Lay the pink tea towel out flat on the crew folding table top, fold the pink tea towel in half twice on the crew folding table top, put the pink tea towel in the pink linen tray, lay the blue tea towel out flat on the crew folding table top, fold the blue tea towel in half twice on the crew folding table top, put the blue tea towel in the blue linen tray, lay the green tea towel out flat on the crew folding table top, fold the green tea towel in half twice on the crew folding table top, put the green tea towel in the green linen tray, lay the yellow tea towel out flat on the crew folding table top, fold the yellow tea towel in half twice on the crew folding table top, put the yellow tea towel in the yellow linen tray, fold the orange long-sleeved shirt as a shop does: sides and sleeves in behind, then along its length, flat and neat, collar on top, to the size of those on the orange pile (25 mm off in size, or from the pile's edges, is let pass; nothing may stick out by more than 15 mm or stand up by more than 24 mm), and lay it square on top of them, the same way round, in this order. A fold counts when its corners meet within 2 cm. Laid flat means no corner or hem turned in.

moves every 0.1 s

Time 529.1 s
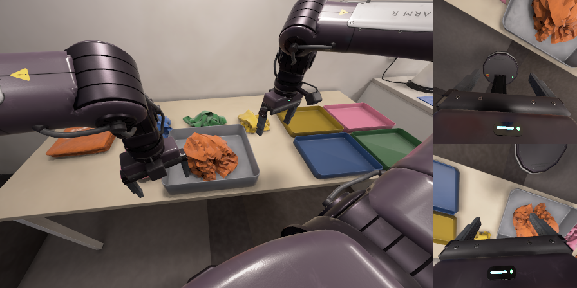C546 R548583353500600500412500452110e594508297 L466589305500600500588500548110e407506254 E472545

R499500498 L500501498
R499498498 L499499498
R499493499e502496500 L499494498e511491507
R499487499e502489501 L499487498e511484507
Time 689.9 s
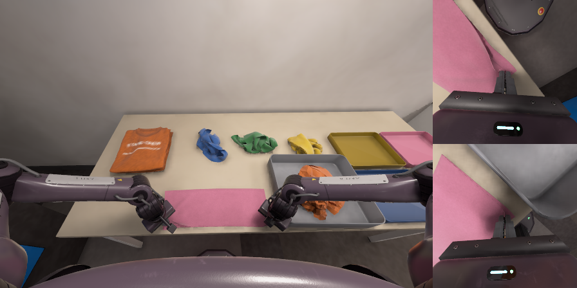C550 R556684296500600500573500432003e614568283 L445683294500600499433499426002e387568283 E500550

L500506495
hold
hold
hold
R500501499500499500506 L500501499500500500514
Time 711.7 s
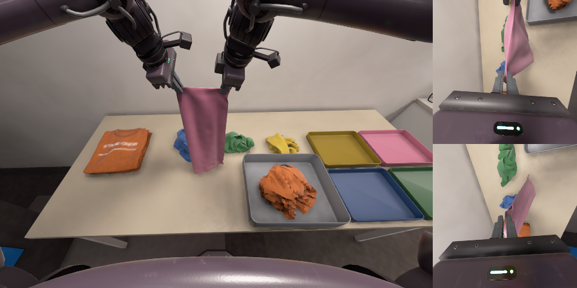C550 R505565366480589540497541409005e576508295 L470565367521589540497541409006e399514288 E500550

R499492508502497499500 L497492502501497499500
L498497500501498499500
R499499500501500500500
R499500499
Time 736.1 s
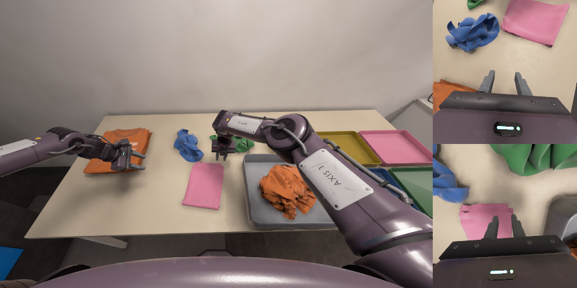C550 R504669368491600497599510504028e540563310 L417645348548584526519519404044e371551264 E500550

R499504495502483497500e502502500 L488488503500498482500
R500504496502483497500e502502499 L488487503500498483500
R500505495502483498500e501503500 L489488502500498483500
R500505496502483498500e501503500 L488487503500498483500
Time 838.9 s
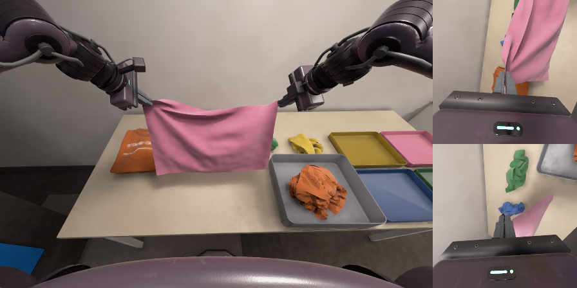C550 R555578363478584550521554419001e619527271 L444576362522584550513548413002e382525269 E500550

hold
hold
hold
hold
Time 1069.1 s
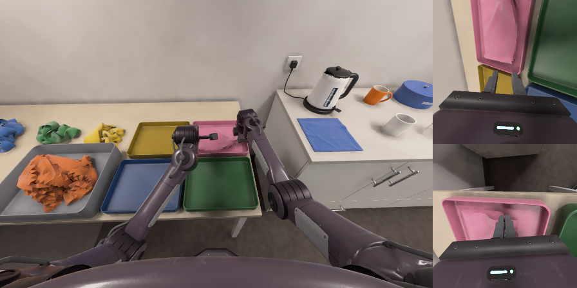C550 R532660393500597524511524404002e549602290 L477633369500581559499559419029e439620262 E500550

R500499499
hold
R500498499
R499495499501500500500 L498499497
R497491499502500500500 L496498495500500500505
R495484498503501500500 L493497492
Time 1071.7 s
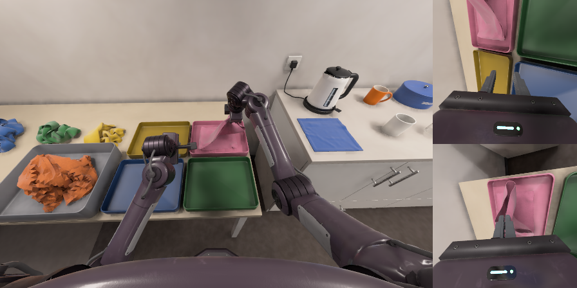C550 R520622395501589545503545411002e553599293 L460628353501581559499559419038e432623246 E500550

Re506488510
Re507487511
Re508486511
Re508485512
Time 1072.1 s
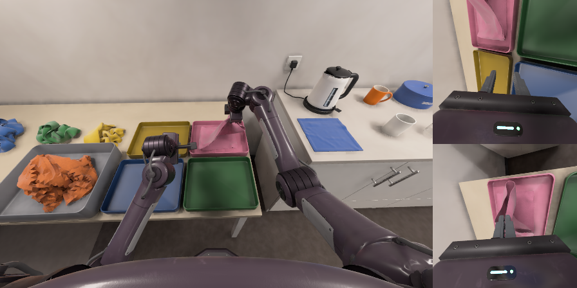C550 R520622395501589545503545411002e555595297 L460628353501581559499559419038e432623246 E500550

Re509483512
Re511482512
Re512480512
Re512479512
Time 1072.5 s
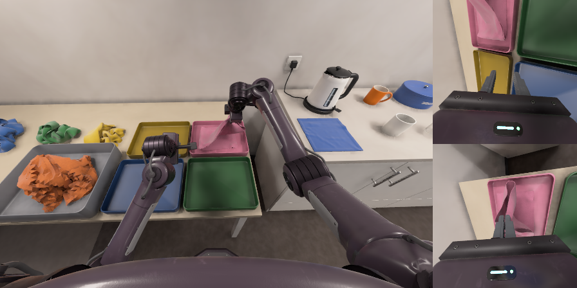C550 R520622395500589545503545411002e560588301 L460628353501581559499559419038e432623246 E500550

Re512479511
Re512478510
Re511478509
Re510478508
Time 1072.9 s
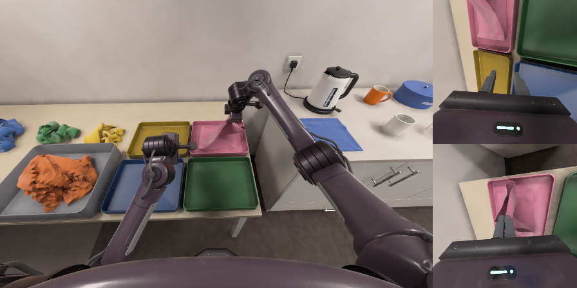C550 R520622395501589545503545411002e565579305 L460628353501581559499559419038e432623246 E500550

R500497498e509478507 L500499498500500500504
R498486496502500500500e506483505 L496498494
R495473494504500501500 L491496489
R494463490505501501500 L488494485499500500500
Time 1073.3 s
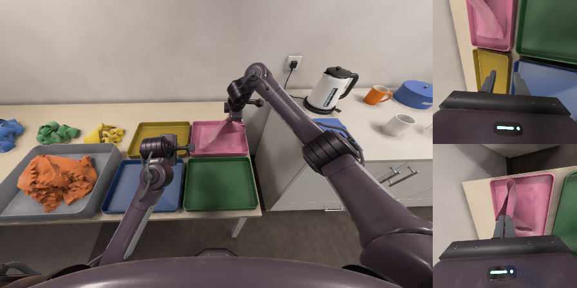C550 R519617394500588547503547412002e568573307 L458628351501581559499559419043e432623243 E500550

R494458487506501500500e511471507 L488492484498500500497
R495456487506500500500e520449508 L489492484498500500500
R499456487505501500500e519443505 L490493485498500500500
R499457486505501501500e514447499 L491493485498500500500
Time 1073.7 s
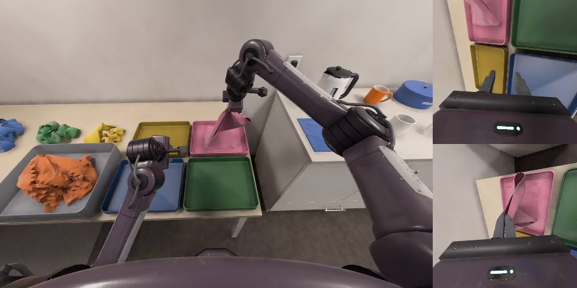C550 R517597389500583555501555417002e576555310 L453624345501582557499557418040e430623240 E500550

R499458485505500500500e511453497 L490493484498500501500e493497497
R498456485505500500500e508454494 L490492484498500501500
R498457484505501500500e505457492 L491493484498499500500
R497456483506501501500e504458490 L490493484498499500500
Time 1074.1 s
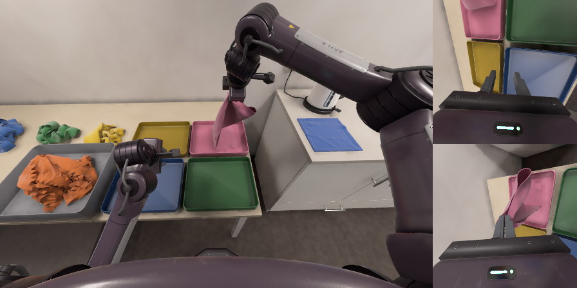C550 R516582384500579561501561421002e580535307 L449622339501584554499554416040e427622237 E500550

R497457482506500501500e502459487 L490493484498500500500
R497456483505500500500e500458485 L490493484498500500500
R497456484505501500500e497457482 L490494484498500500500
R498456480506501500500e499457477 L491494486498500500500
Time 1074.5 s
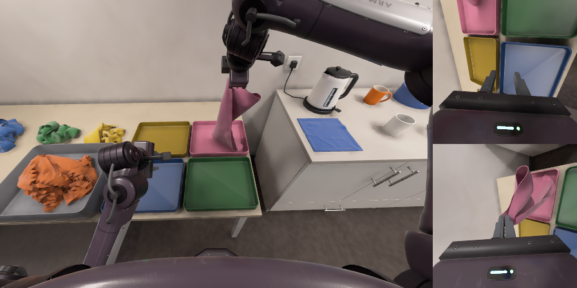C550 R515560376501573568499568427002e581516300 L444619332501586552499552414040e426622233 E500550

R499457474506500500500e502462475 L493495486497500500500
R501459469506500500500e504464471 L495495488
R502463465506500500500e504464466 L496497489498500500500
R503464464506500500500e504465461 L497498488498500500500
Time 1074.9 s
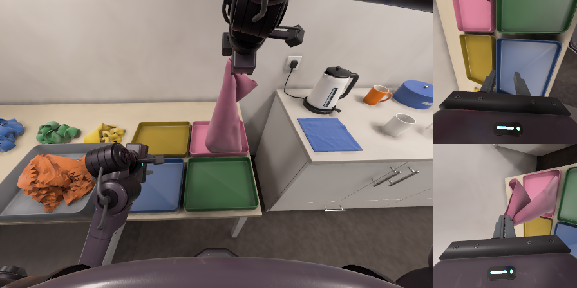C550 R515543364501566575499575434002e583499287 L441617327501587549499549413040e425622231 E500550

R504464464506500500500e503467458 L496497488498500501500
R504463463506500500500e503470453 L496498489498500501500
R504463463505500500500e503476455 L496497490498500500500
R504463462505500500500e504485464 L497496490498500500500e476493507
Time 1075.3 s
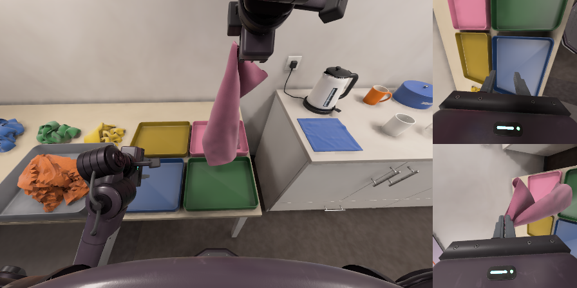C550 R516529350501560580499580440002e585486267 L440616323500589546499546411040e424621229 E500550

R504464463506500500500e506491471 L497497490498500500500e447481517
R504465466506500500500e505494475 L498497491498500500500e430467528
R503468469505500500500e504495478 L497498491498500500500e430455534
R503476476504500500500 L496500492498500500500e454464524
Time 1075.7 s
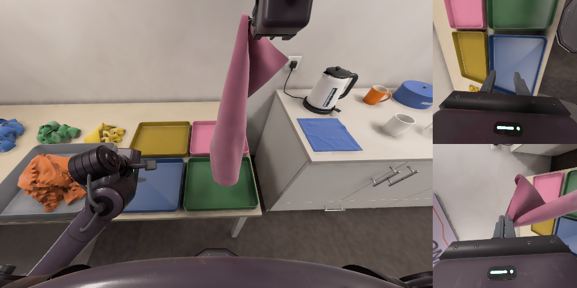C550 R518512333500552585499585448002e588483255 L438615319500590544499544410040e397607239 E500550

R504485484503501500500 L497500495e482484511
R503493492
R502497497
hold
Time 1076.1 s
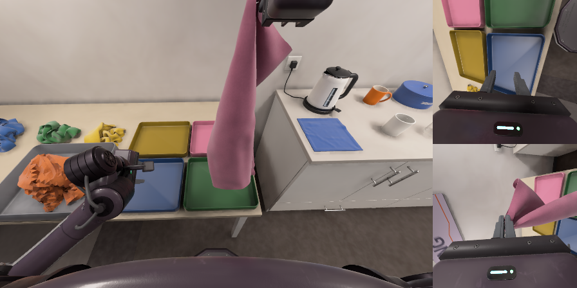C550 R518508329501550586499586450002e588482252 L437615318501590543499543410040e392603242 E500550

hold
hold
hold
hold
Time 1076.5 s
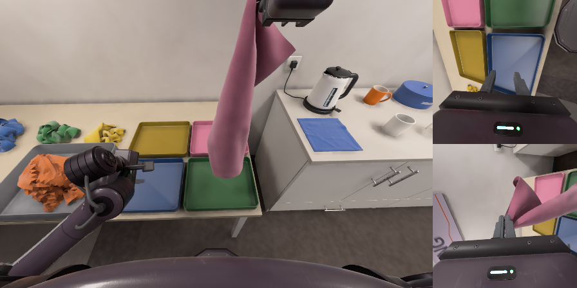C550 R518508329501550586499586450002e588482252 L437615318501590543499543410040e392603241 E500550

R502499498
hold
hold
hold
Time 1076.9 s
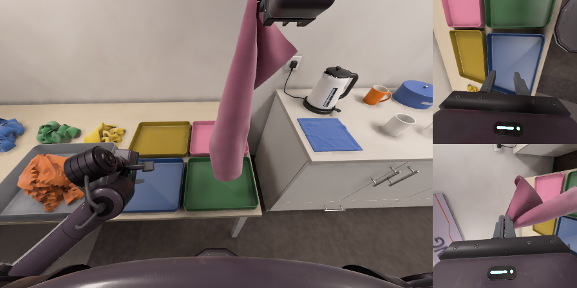C550 R519508329501550586499586450002e588482252 L437615318501590543499543410040e392603241 E500550

hold
hold
hold
hold
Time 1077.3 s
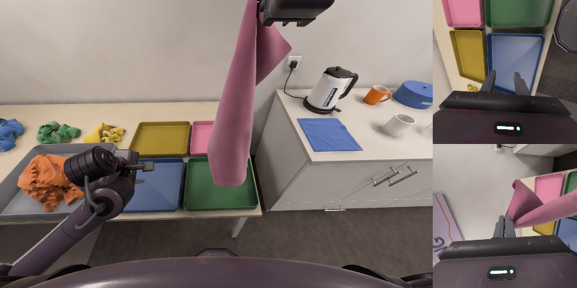C550 R519508329501550586499586450002e588482252 L437615318501590543499543410040e392603241 E500550

hold
hold
hold
hold
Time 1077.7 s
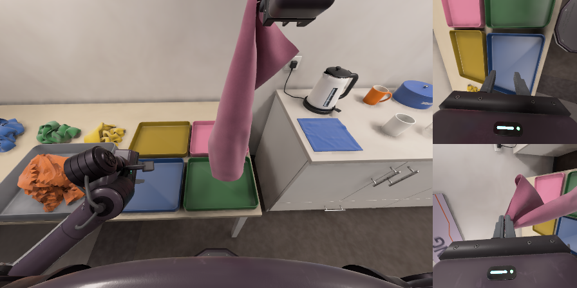C550 R519508329501550586499586450002e588482252 L437615318501590543499543410040e392603241 E500550

hold
hold
hold
hold
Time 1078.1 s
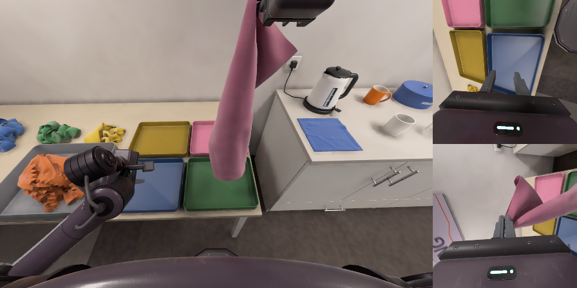C550 R519508329501550586499586450002e588482252 L437615318501590543499543410040e392603241 E500550

hold
hold
hold
hold
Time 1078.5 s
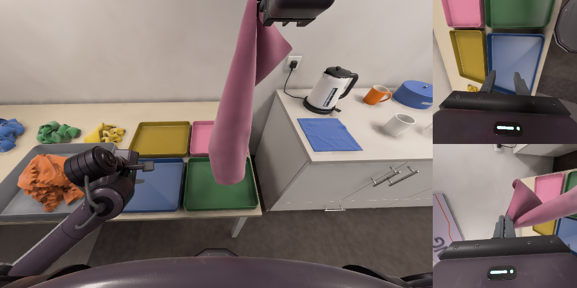C550 R519508329501550586499586450002e588482252 L437615318501590543499543410040e392603241 E500550

hold
hold
hold
hold
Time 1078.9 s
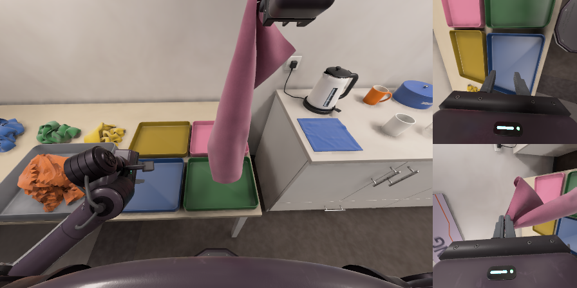C550 R519508329501550586499586450002e588482252 L437615318501590543499543410040e392603241 E500550

hold
hold
hold
hold
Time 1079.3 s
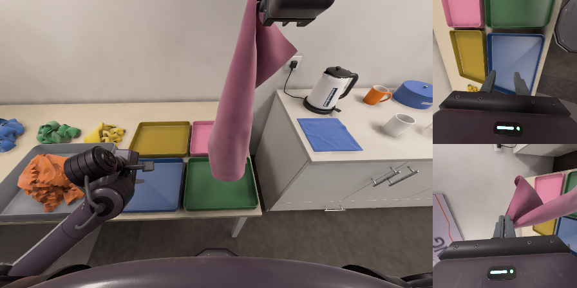C550 R519508329501550586499586450002e588482252 L437615318501590543499543410040e392603241 E500550

hold
hold
hold
hold
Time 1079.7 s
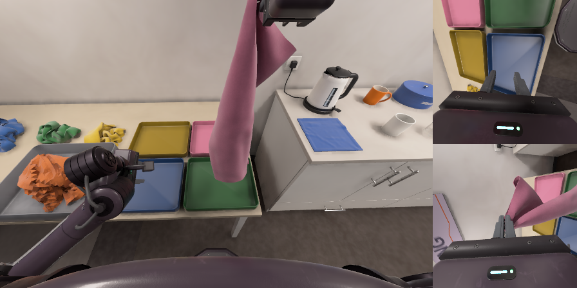C550 R519508329501550586499586450002e588482252 L437615318501590543499543410040e392603241 E500550

hold
hold
hold
hold
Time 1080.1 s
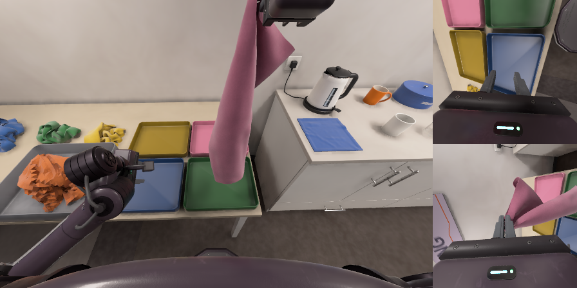C550 R519508329501550586499586450002e588482252 L437615318501590543499543410040e392603241 E500550

hold
hold
hold
hold
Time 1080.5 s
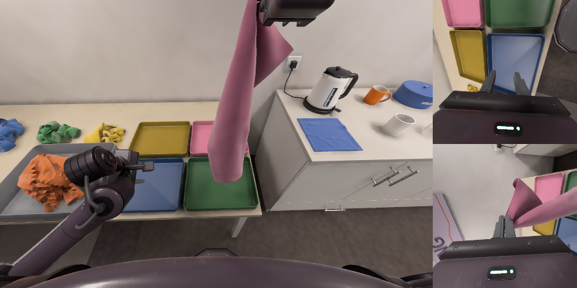C550 R519508329501550586499586450002e588482252 L437615318501590543499543410040e392603241 E500550

L501498499
R501494499e500494499 L501494499e500494501
R501486499e500486499 L500486499e501486501
R501478498e500480500 L500478498e501481501
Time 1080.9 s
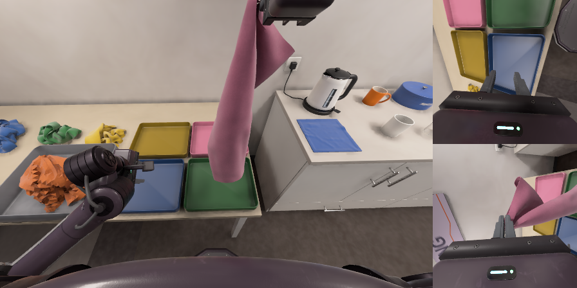C550 R519508329501550587499587450002e588482251 L437615318501590543499543410040e392603242 E500550

R501474498e500479500 L501474498e501480502
R501474498e500479500 L501474499e505484500
R501478498e500480501 L501478499e503482500
R501480499e501480501 L501480499e501481501
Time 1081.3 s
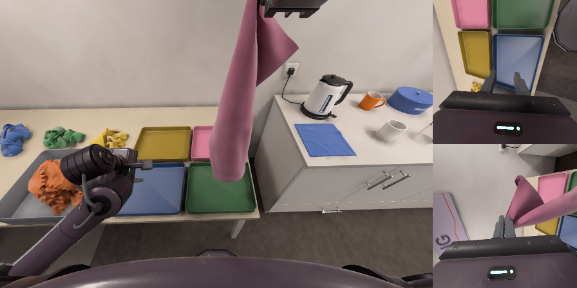C550 R519506329501550586499586450002e588482251 L437614318501590543499543410040e393603242 E500550

R501482499e501480501 L501481499e498477503
R501487499e502481502 L501487499e499480500
R501494498 Le501490499
hold
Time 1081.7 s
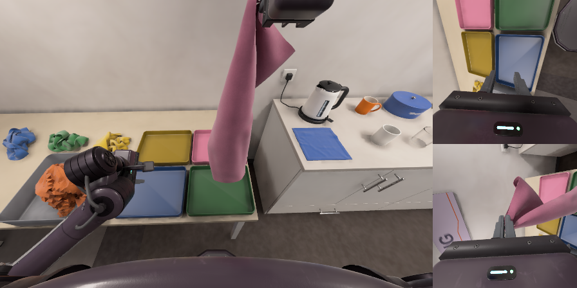C550 R519508329501550587499587450002e588482251 L437615318501590543499543410040e392603241 E500550

L501499498
hold
hold
hold
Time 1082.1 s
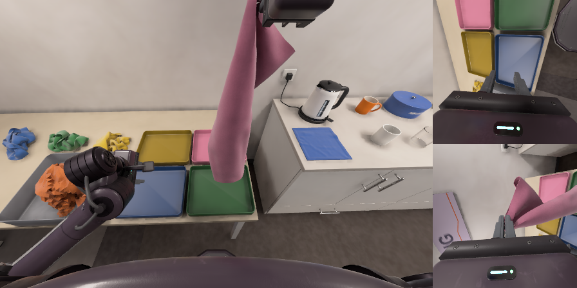C550 R519508329501550586499586450002e588482251 L437615318501590543499543410040e392603241 E500550

B499501500
B497507500
B494515500
B491525500
